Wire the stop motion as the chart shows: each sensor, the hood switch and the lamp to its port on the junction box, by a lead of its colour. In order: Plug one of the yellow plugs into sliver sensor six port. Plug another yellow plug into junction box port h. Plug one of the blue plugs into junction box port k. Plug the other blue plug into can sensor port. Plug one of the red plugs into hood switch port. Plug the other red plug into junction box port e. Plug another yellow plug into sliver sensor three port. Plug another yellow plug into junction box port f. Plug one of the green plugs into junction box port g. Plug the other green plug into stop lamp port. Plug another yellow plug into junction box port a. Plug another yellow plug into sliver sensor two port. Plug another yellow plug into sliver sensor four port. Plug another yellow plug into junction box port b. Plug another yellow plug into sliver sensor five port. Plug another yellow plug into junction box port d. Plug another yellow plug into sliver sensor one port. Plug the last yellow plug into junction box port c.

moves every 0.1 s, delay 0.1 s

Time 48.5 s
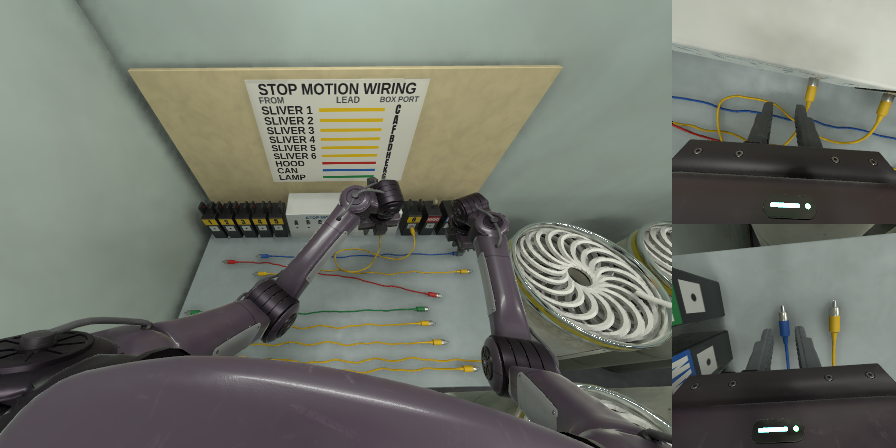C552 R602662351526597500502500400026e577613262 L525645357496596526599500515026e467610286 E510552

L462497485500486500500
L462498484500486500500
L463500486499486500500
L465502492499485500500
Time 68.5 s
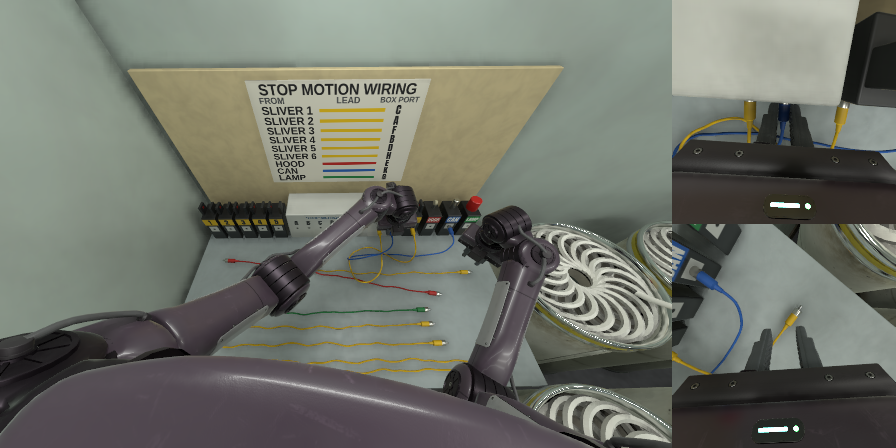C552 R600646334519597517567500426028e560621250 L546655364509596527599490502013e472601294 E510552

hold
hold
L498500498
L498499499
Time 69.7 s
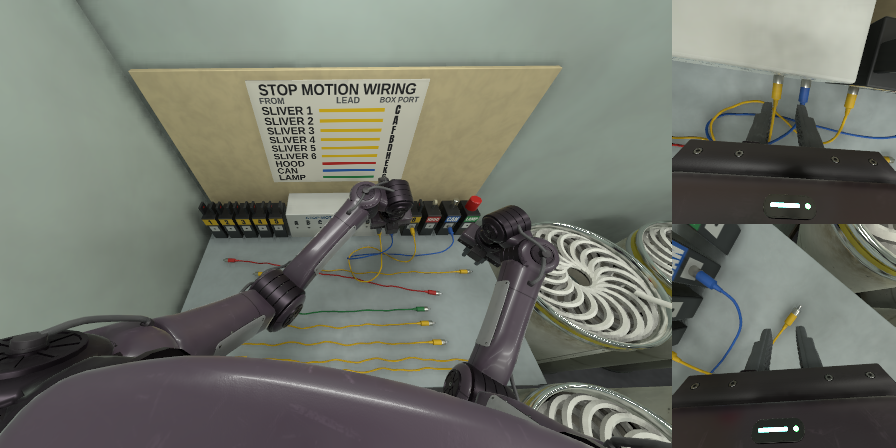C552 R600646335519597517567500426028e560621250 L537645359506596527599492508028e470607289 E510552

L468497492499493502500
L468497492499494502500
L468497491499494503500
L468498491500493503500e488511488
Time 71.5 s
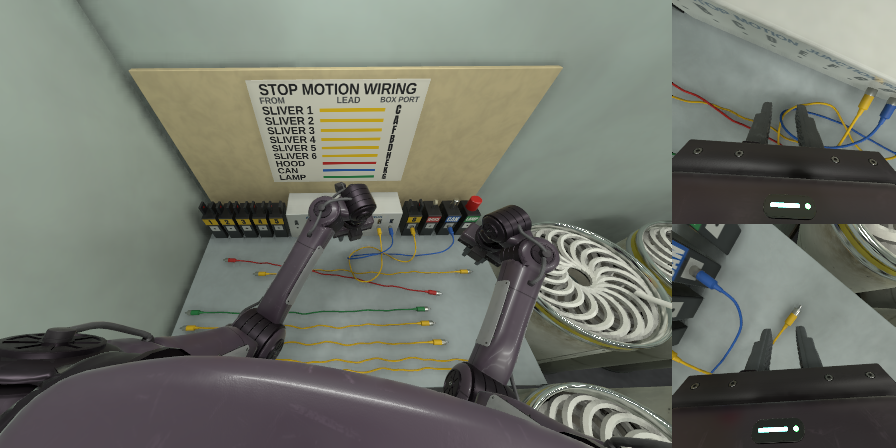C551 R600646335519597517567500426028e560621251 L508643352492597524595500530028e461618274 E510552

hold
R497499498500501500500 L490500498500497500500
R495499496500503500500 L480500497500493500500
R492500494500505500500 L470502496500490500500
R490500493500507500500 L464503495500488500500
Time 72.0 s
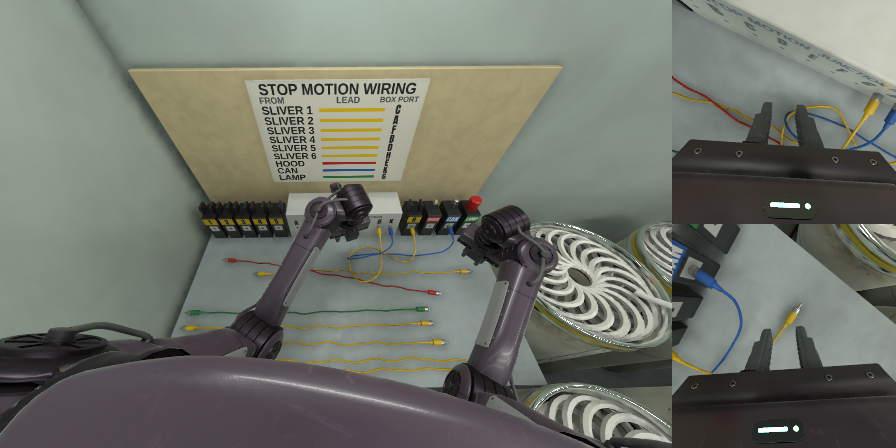C552 R599646334519597517565500424028e560621250 L504643351491597523594500535028e459619273 E510552

R489501492500509500500 L462503495500487500500
R489502491500510499500 L461503495500486500500
R488502492500510499500e500501494 L462503494500486500500
R488501492500510500500 L462502494501486500500
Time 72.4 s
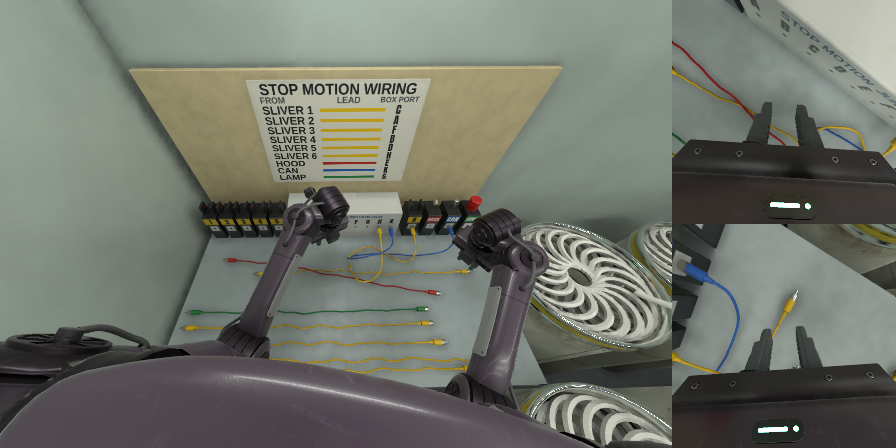C551 R595647331522597514555500416028e560623246 L488645350487597521585500553028e453622267 E510552

R488501491500510501500 L462502495501487500500
R488501491500510500500 L462503495500487501500
R488501491500510500500 L462503495500487501500
R489501491500510500500 L462502496500487500500
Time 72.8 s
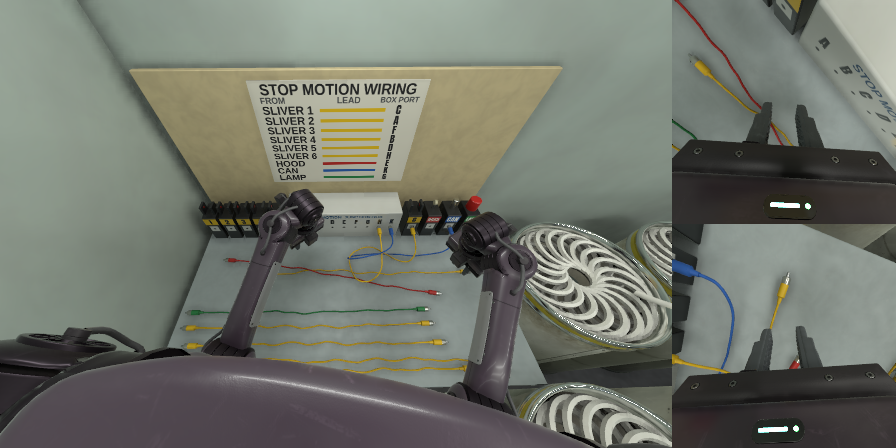C551 R590648328523597511541500409028e559623243 L471646348482597518572500569028e447624262 E510552

R488501491500510500500 L463502496500487500500e494501494
R488501491500510500500 L463502495500486500500
R488501491500510500500 L463502495500486500500
R488502490500510500500 L464503495500487501500
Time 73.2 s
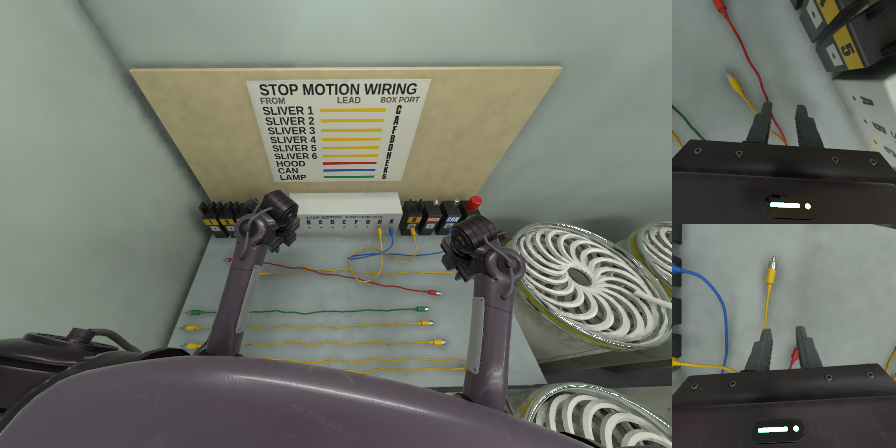C551 R585649324525597507526500404028e559624240 L454648346479597514556500583028e443624258 E510552

R489502490500509500500 L464503495500487501500
R489502491501510500500 L464503494500487500500
R489507491500510500500 L465505495500487500500
R490511492500509500500 L467507496500487501500
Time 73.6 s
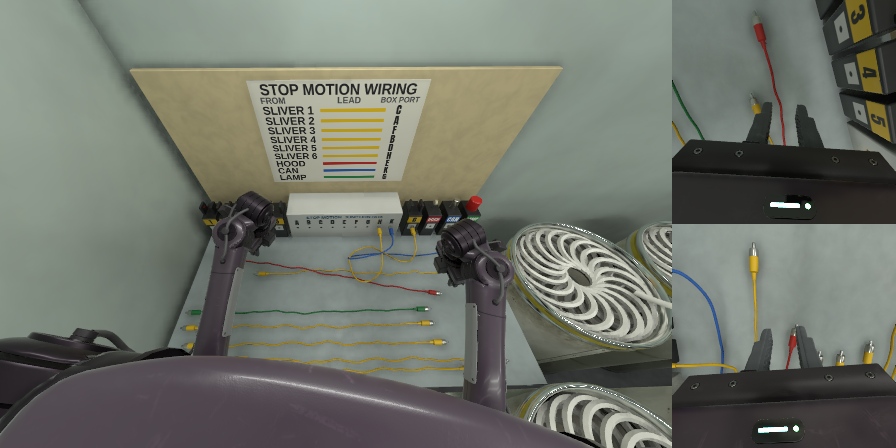C551 R580650320526597503511501401028e559625236 L438649344476597509538500593028e439624255 E510552

R490516493500509500500 L468512497500487501500
R490519493500509500500 L469517498501487500500
R491518494500508500500 L470520499501487500500
R492515495500507501500 L471519499500488500500
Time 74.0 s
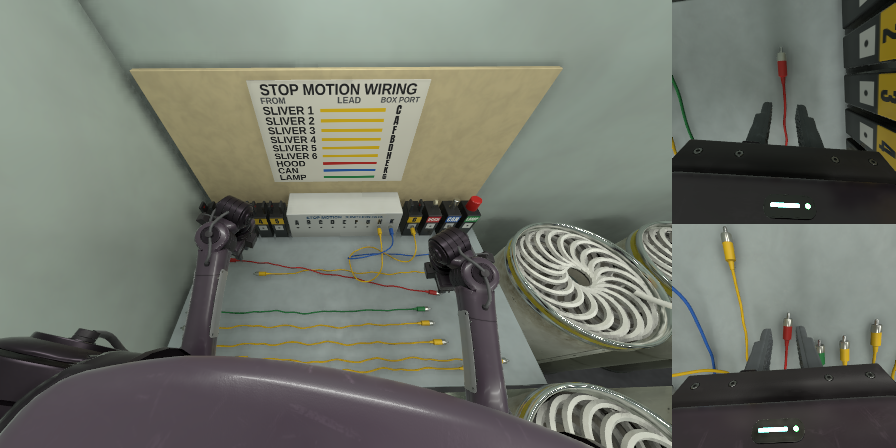C551 R576656318526596500499500400028e562625233 L425654343475597505521500598028e434624254 E510552

R495510496500505500500 L477514499500491500500
R497506498501503500500 L485509499500494500500
R499503498 L493504499
L499500499
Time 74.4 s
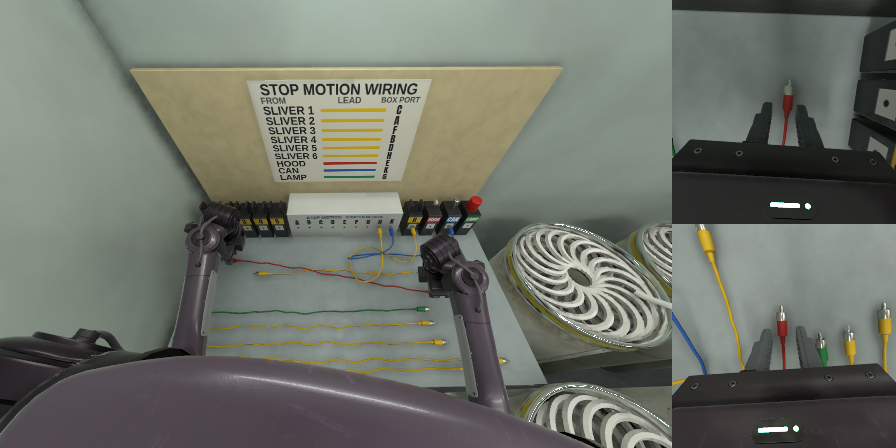C551 R573662316526596497489501401028e564625231 L413662343475597501504500600028e431623254 E510552

R500499499500500500500
hold
hold
hold
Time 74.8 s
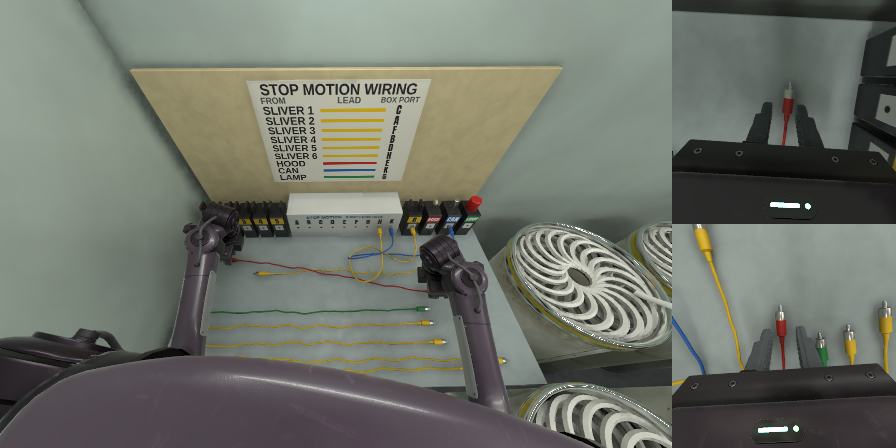C551 R573662316526596497488501401028e564625231 L413662343475597501503500600028e431623254 E510552

R501500499 L501499499
R502500500 L502499499
hold
R501500499
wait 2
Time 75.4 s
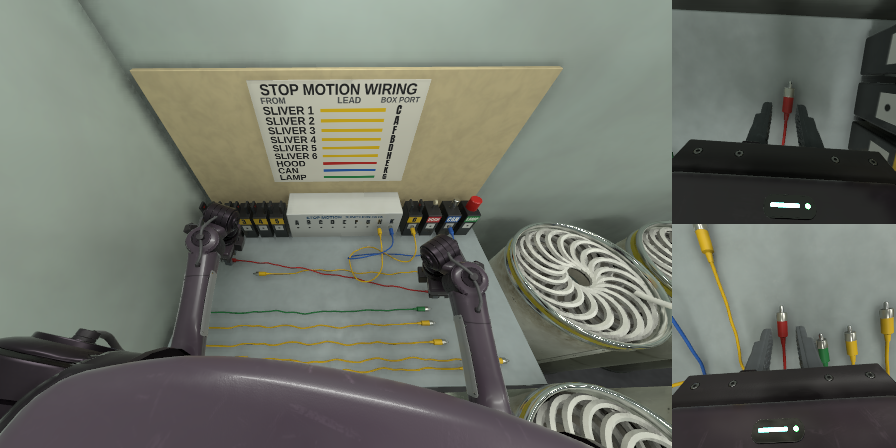C551 R573662316526597497488501401028e564625231 L413662343474597501503500600028e431623254 E510552

R501501499500501500500 L500501500
R501503500 L500503501
R502505500500502500500 L500504501501501501500
R502505500500503501500 L499504501
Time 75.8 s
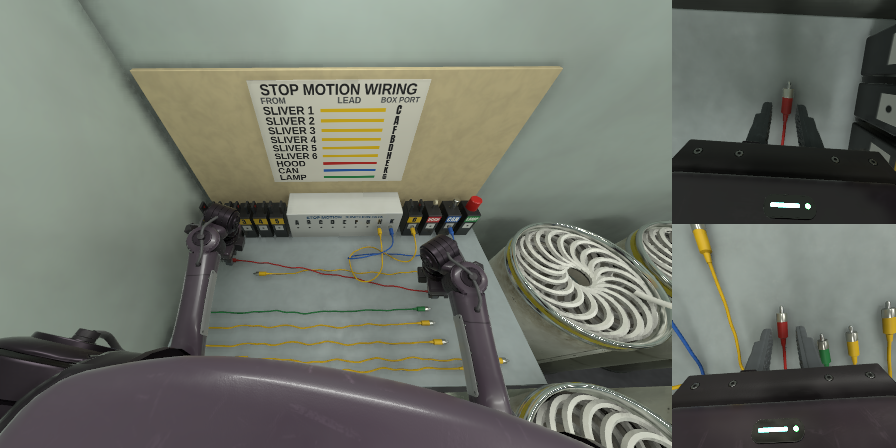C551 R573663316526596497487500401028e564625231 L413663344474597501504500600028e430623255 E510552

R502506499 L499505501
R502507499500502500500 L498505501500501500500
R502507499 L498506500
R502506499 L498506500
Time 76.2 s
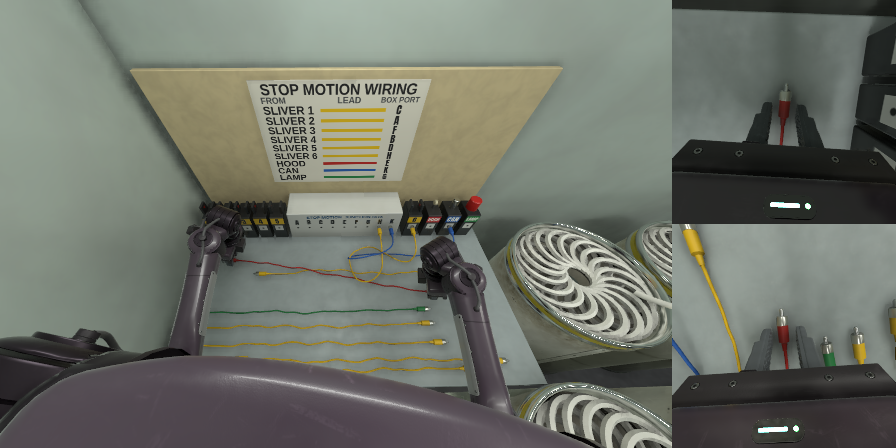C551 R574666317525597496484500401028e565624232 L413666345474596501505500600028e429623255 E510552

R502505499 L499505499
R501503499 L499503499
hold
hold
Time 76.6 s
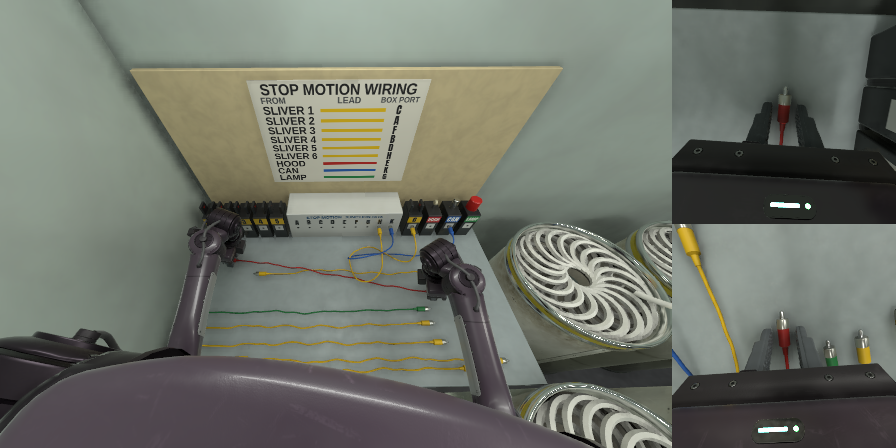C551 R575668317526597496483500401028e566624231 L412668345474596502505500600028e428623254 E510552

R501500499500500500472 L500499499500500500472
hold
hold
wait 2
R500500499
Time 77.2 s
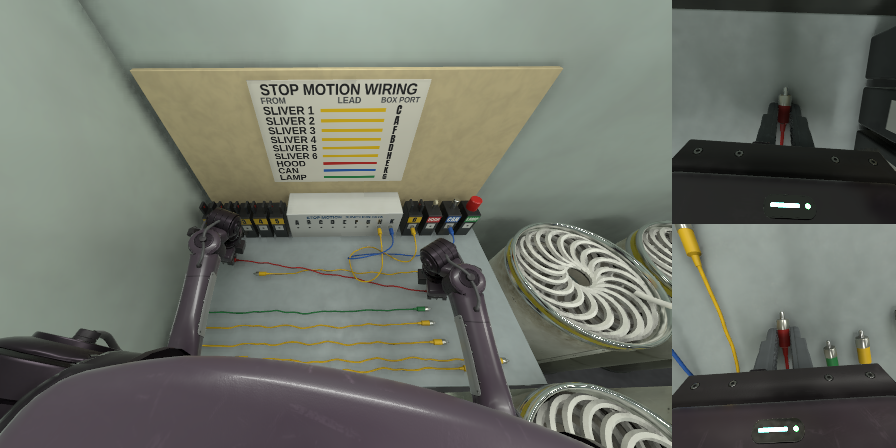C551 R575668317525597496483500401014e566624231 L412668345474597501505500600014e428623254 E510552

hold
hold
R500493500500496500500 L502492499501502500500
R501485502500492500500e491501505 L505484499500503500500
R502479505501489500500 L508476498500505500500
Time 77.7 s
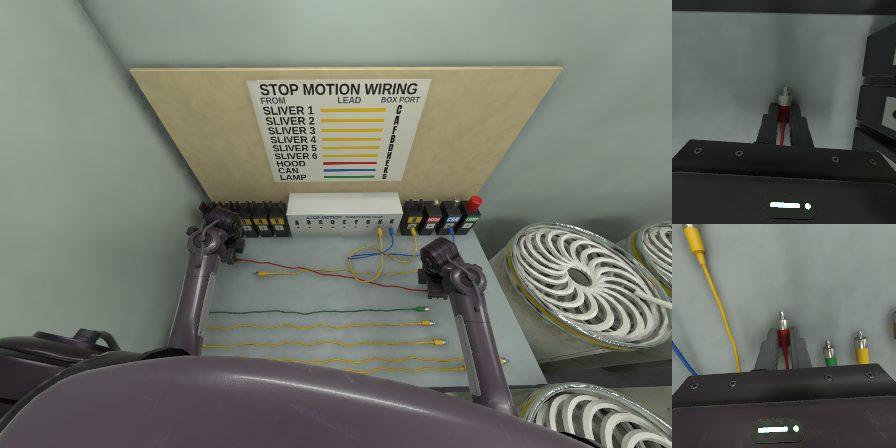C551 R575666317526597497488500401013e566624231 L412666345474596503507499600013e429623254 E510552

R503477507500487500500 L511472499500507500500e514502506
R503483508500485500500 L519477499500510500500
R504491509500485500500 L526485500500514500500
R504495510500486500500 L530488499499516500500
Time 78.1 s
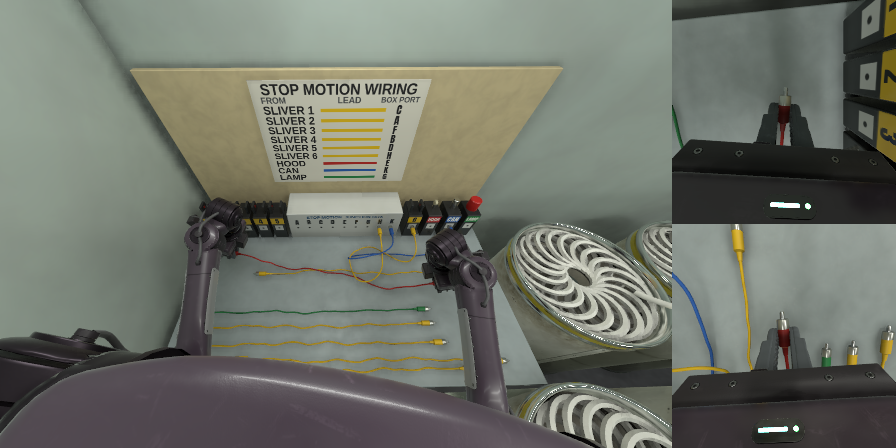C551 R576658321526597503509500400013e562625234 L419656345475597506520499598013e434624255 E510552

R503496510500486500500 L530488499500516500500
R503496510501485500500 L530489500500515500500
R503496510501485500500 L530489500500515500500
R503496510500485500500 L531489500500516500500
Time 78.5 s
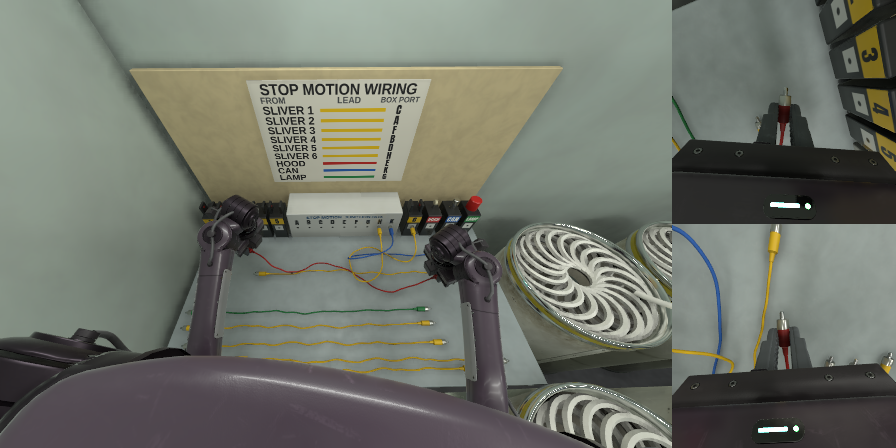C551 R577657325525597508528501404013e562624237 L430652345476596511541500591013e438624254 E510552

R503497510500485500500 L531489499500516500500
R503496509500486500500 L530490499500516500500
R503495509500486500500 L529489499500516500500
R503496509500485500500 L529489499500515500500
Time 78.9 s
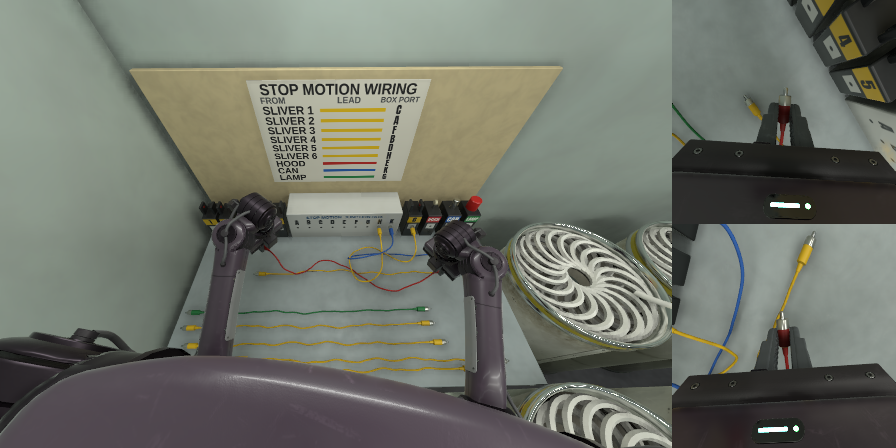C551 R578656330522597513549500413013e561624240 L444647345479596517562500578013e442625254 E510552

R502496509500485500500 L530490499500515499500e517499505
R502496508500486500500 L531493500500515500500
R503496508500486500500 L532496501500514500500
R503496509500485500500 L531500502500512500500
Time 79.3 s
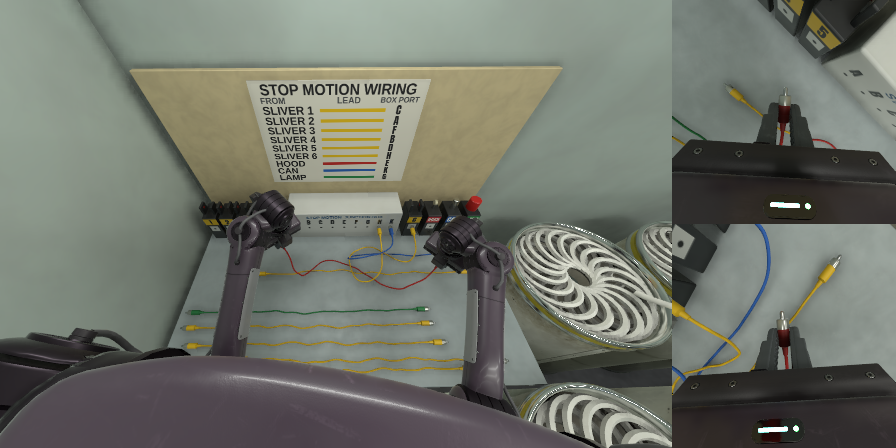C551 R580654335518597518570500428013e560623243 L459643345484596522580500559013e448625255 E510552

R502496509501485500500 L531503503500511499500
R502495509501486500500 L531505502500512499500
R503494508500486500500 L532505501500512500500
R502495508500485500500e494495518 L531505501500511500500
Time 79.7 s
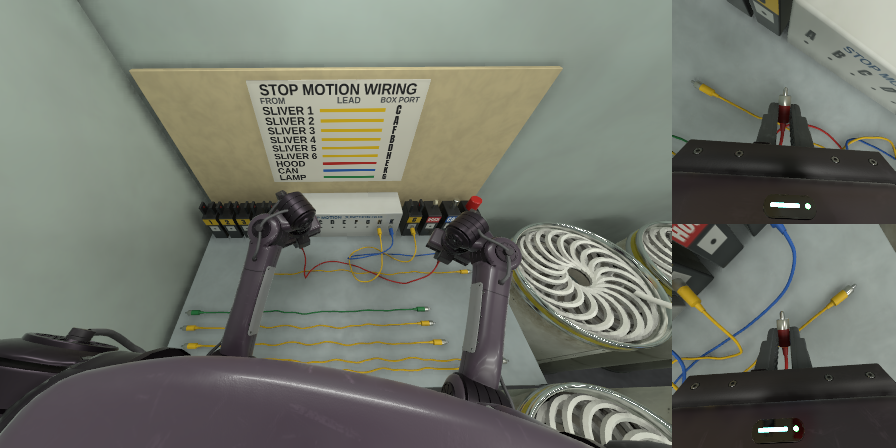C551 R581653339514597522583501444013e558622247 L472645347488596524589500546013e450624258 E510552

R501495509500485500500 L530505502500511500500
R502496509500485500500 L531504503500512499500
R502497509500485500500 L531502503500512499500
R501499512500486500500 L531503502500512500500
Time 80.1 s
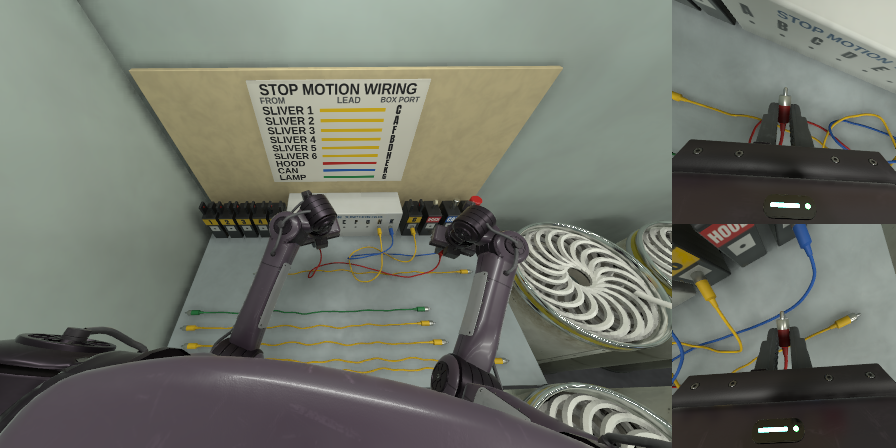C552 R582651343508597525593501464013e555620254 L486647348492596525596500529013e451623262 E510552

R500501516500486500500 L531504504500511500500
R500504518500485500500 L528507508500510500500
R499505519500486500500e520493511 L525510513501510499500
R499505521501487500500 L521511516501509499500
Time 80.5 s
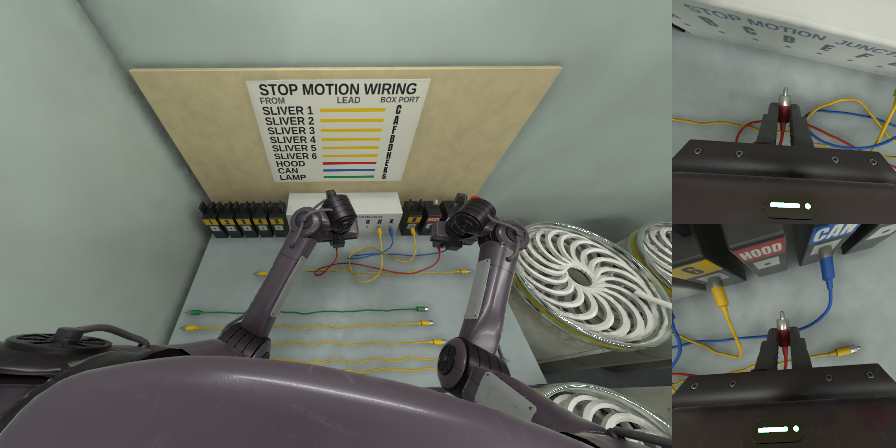C551 R582652351502597525599501489013e559617260 L501650351497597526599501511013e454622268 E510552

R499504521501489500500 L516511518500507499500
R499503517 L509508516500504500500
R499502512 L503504513
R500500505 L500501506
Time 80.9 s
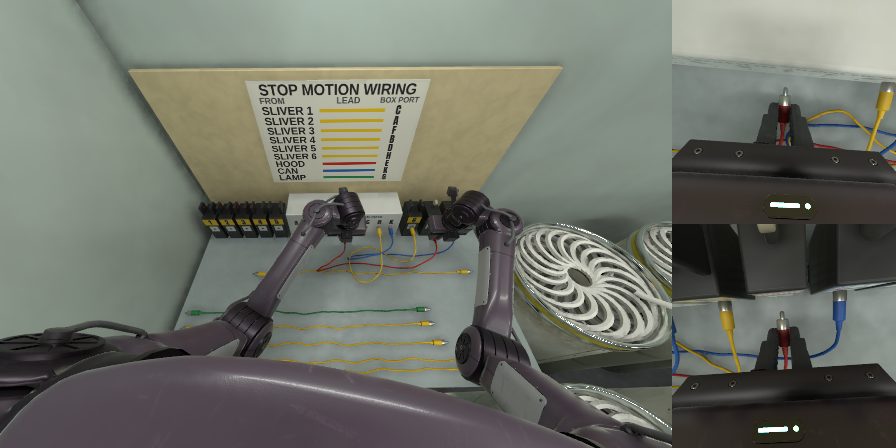C552 R581655359499597526600501502013e567614265 L507654358499597526600501502013e454618277 E510552

L499499501
hold
hold
L499499499
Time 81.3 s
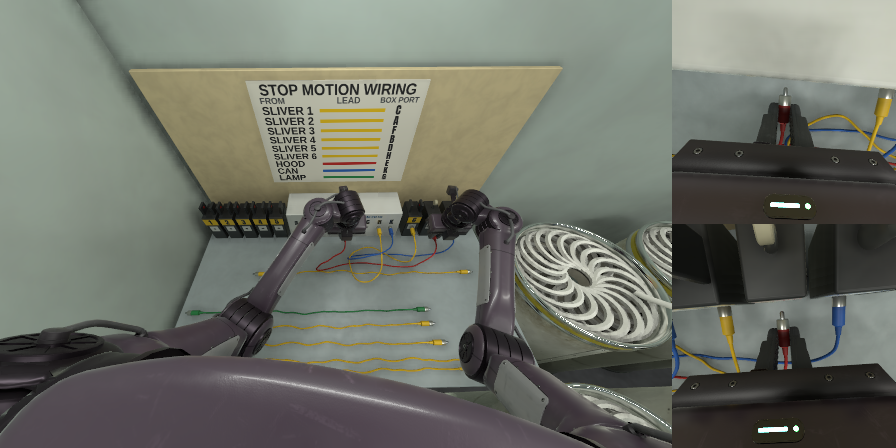C552 R582655361499597526600501501013e569613266 L507655360499596527600500502013e454617279 E510552

hold
L498499499
R498498498
hold
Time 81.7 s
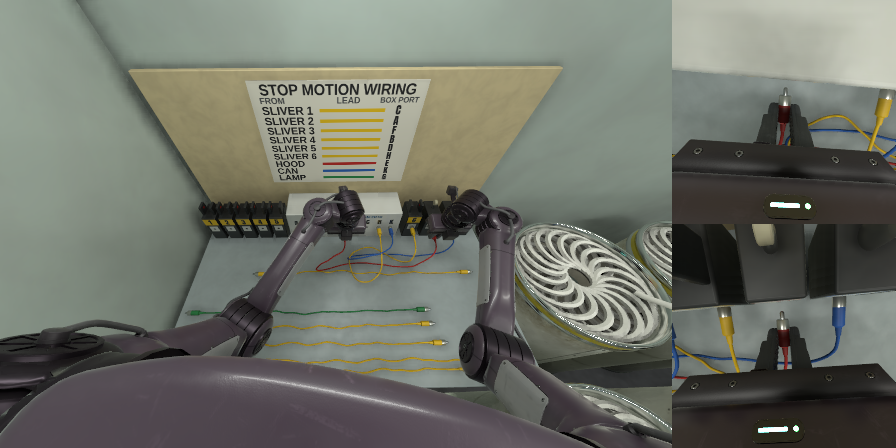C552 R582655361499597526600501501013e569613266 L507655360499596526600500502013e454617278 E510552

hold
R499499499500499500500
hold
R499499501 L499500500
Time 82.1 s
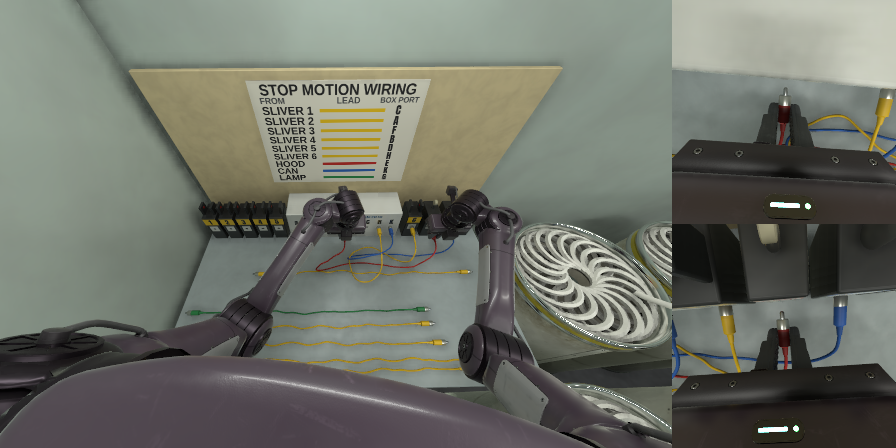C552 R582655361498597526600501502013e569613266 L507655360499596526600500502013e454618278 E510552

R499499505 L499500502
R499499506 L499500503
R499499504 L499499503
L499499501
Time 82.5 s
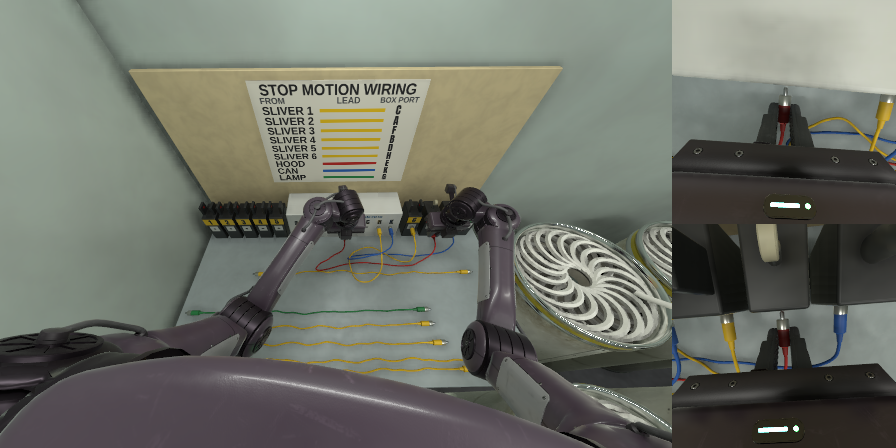C552 R581655363498597526600501502013e570612267 L507655361499596526600501502013e454617279 E510552

hold
L499499499
hold
hold
R500498500
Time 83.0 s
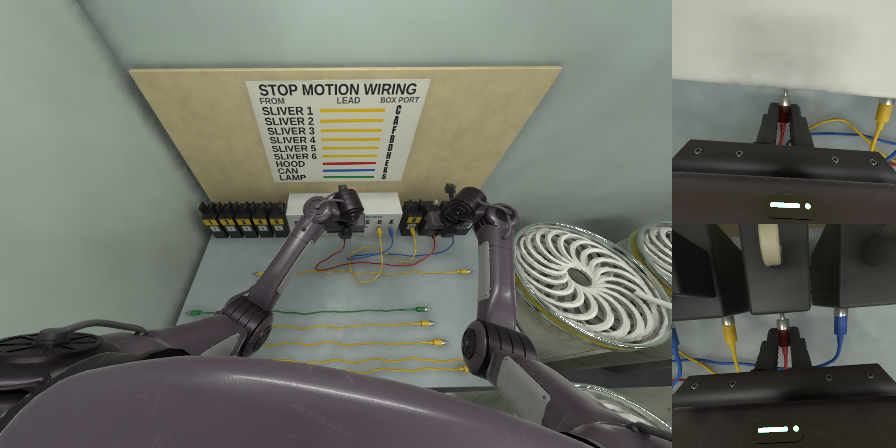C552 R581655363498597526600501502013e570612267 L506655362499596527600501502013e454617280 E510552

R501498501
R499498501
R499498501
R499498503
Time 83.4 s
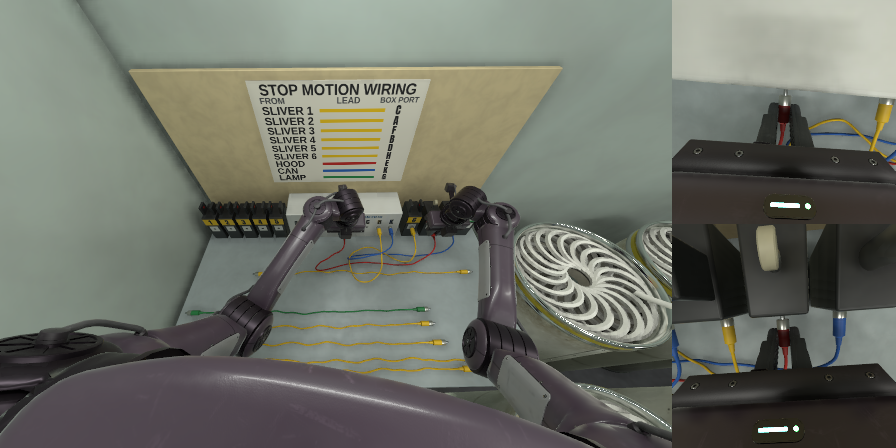C552 R582655364498597526600501502013e571611268 L506655362499596527600501502013e454617280 E510552

R499498504
R500498505
R500498506
R499499507
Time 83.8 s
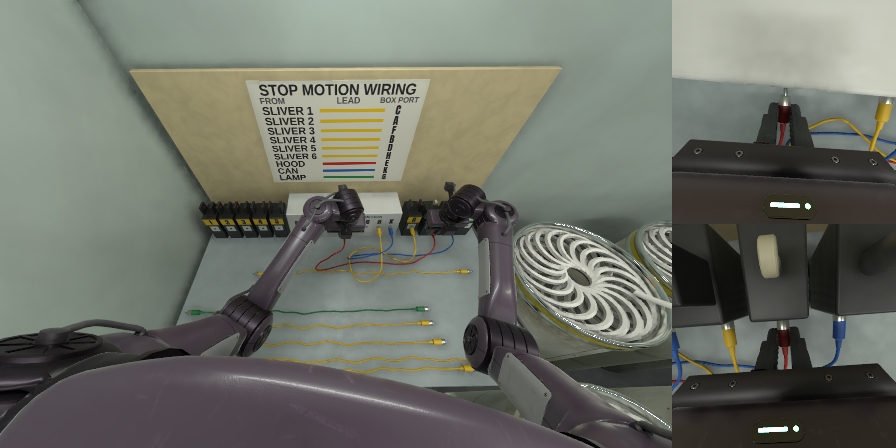C551 R582655365498597525600501502013e571610270 L507655362499596527600500502013e454617280 E510552

R499499508
R500499508
R500499508
R500499509
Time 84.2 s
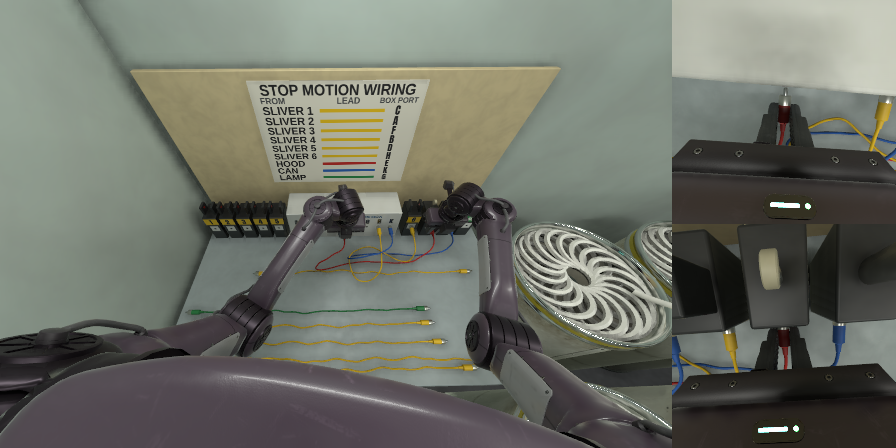C551 R582655367498597525600501502013e572609272 L507655363499596527600500502013e454617281 E510552

hold
R500499507
R500499505
R500499503
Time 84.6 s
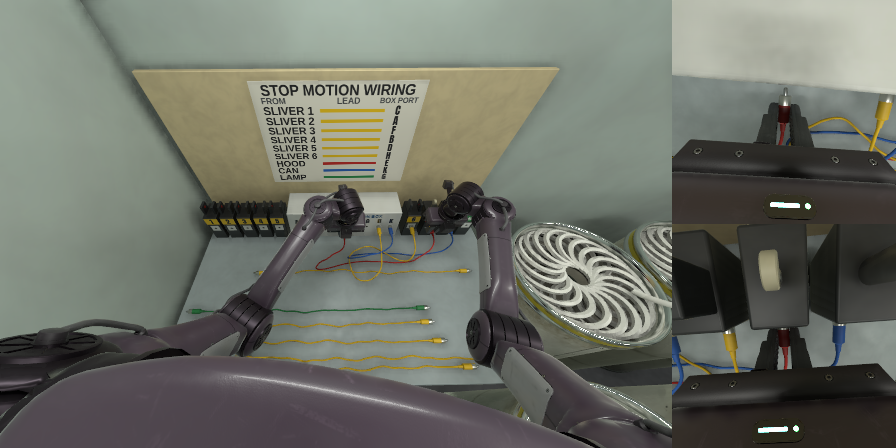C551 R582655368498597524600501502013e573609273 L507655363499596527600500502013e454617282 E510552

R499499501
R499499500
R499499498
hold
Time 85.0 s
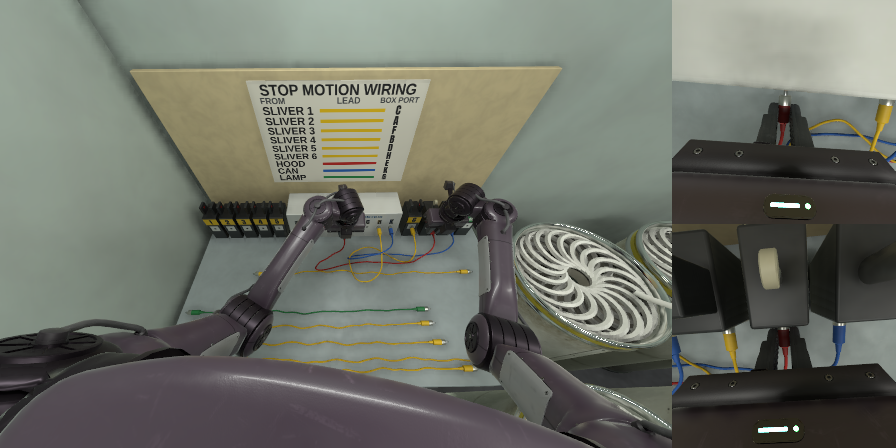C551 R582655366498597525600501502013e572610270 L507655362499596526600501502013e454617281 E510552

hold
R499499497
R499499496
hold
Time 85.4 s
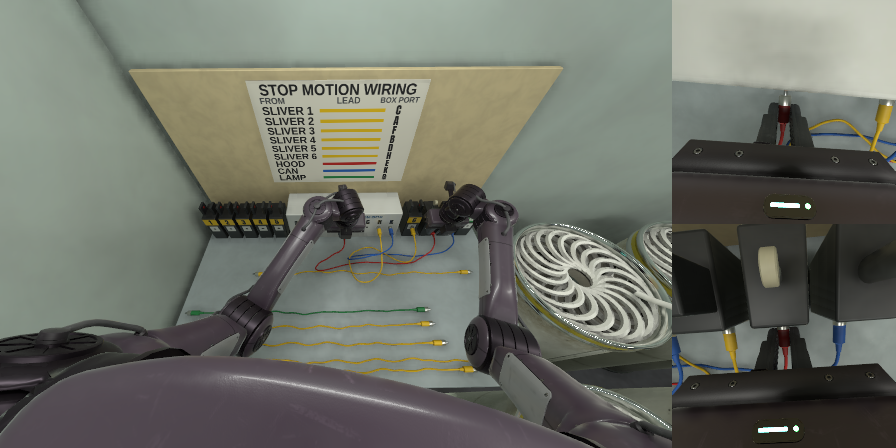C552 R582655365498597526600501502013e571611268 L506655362499596526600500502013e454617280 E510552

hold
R499499496500500499515
hold
R499498496499500500500
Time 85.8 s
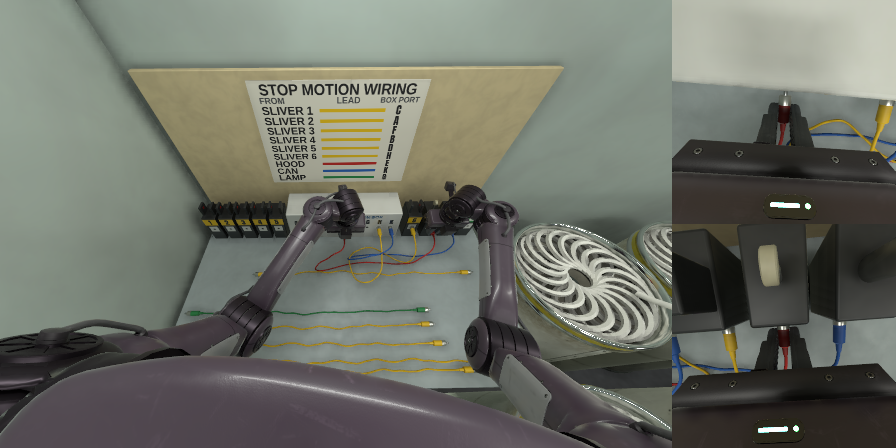C552 R582655365499596527600501502013e571611267 L506655361499596526600500502013e454617279 E510552

hold
hold
R499499498
R500499499
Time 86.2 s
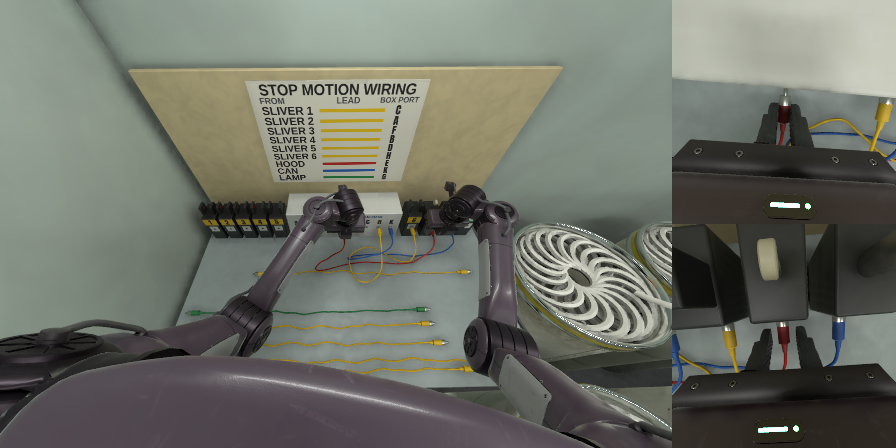C552 R582655365499597526600501502028e571611268 L506655362499596527600500502013e454617280 E510552

R500492498
R499484495
R500479492500502500500
R502479489500505500500
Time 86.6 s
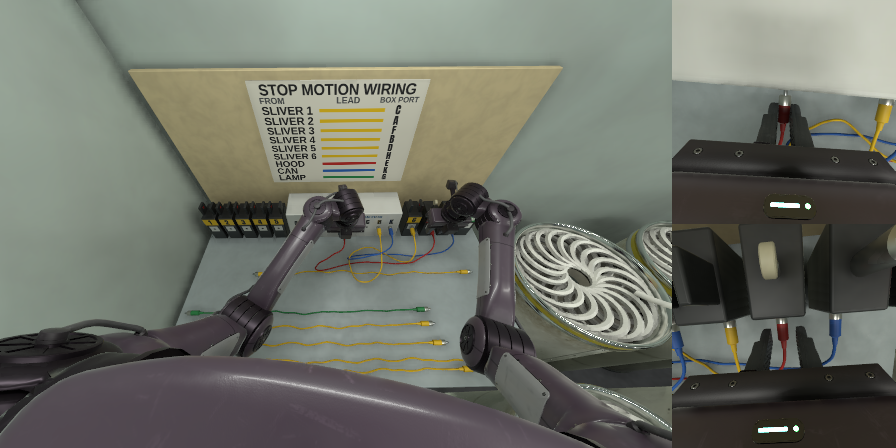C552 R582652364499597526600501502028e568611269 L506655362499596526600501502013e454617280 E510552

R505487487500510500500
R509496486500514499500
R511500486500516499500
R511500487500516500500
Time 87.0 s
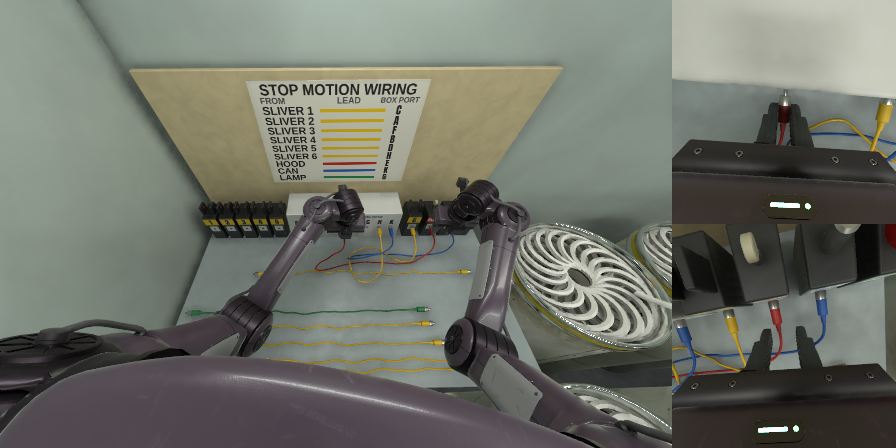C552 R585646359503596526599500488028e563613267 L507655362499596526600500502013e454617280 E510552

R510499487500516500500
R510498486499516500500
R509498486500516500500
R509499486500516499500
